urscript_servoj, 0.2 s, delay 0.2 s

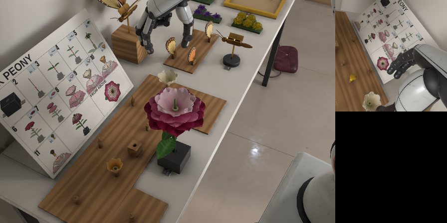R joints 33 32 86 22 71 -117, 644 -215 942, -1 0 -100, 72 69 -1, 82, tips 21 16 177, 34 119 178, 9 119 178, -14 58 93, -30 56 84. Torso joints 491. Camera 161 460 1540, 40 -55 -73, -81 -58 0
servoj([0.5697, 0.5524, 1.5039, 0.3853, 1.2467, -2.0395])
rq_move(101)
set_thumb([0.021, 0.016, 0.177])
set_index([0.034, 0.119, 0.178])
set_middle([0.009, 0.119, 0.178])
set_ring([-0.014, 0.058, 0.093])
set_little([-0.030, 0.056, 0.084])
set_torso([0.491])

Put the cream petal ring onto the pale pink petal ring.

servoj([0.5765, 0.6849, 1.5166, 0.5031, 1.1156, -2.1337])
rq_move(98)
set_thumb([0.021, 0.014, 0.177])
set_middle([0.009, 0.119, 0.179])
set_ring([-0.014, 0.057, 0.094])
set_little([-0.030, 0.055, 0.084])
